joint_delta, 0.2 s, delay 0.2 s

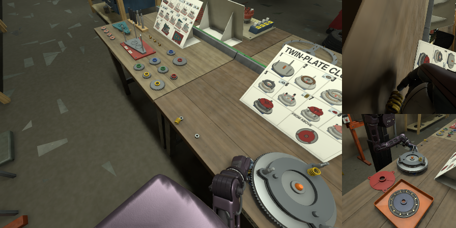R joints -4 7 -43 119 -41 -71 -15, 407 -35 864, 50 -58 -65, 76 65 0, 28, tips 13 11 104, 13 68 106, 5 36 62, -8 34 55, -18 33 50. Torso joints 719. Base. Head 50 55. Camera 96 54 1430, 37 44 -82, 77 -64 0

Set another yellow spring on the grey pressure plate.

R501500500499501500500480t501514499i501486499m500500499r500500500l500500499 B500500500
